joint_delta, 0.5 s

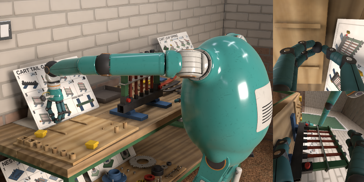R joints 68 79 -124 115 46 71 -10, 287 -174 963, 23 95 21, -24 -16 96, 126, tips 0 -75 146, 12 74 147, -12 74 147. L joints 84 52 -88 38 -75 79 2, 598 422 901, 0 0 -100, 100 2 0, 13, tips 0 15 145, 12 -16 146, -12 -14 146. Torso joints 487. Base. Camera -721 1568 1523, 58 -77 -28, -80 -60 -1

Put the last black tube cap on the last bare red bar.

R500501500501500500500500t500500500i500500500m500500500 L575563475631518538582487t500484494i500512495m500511495
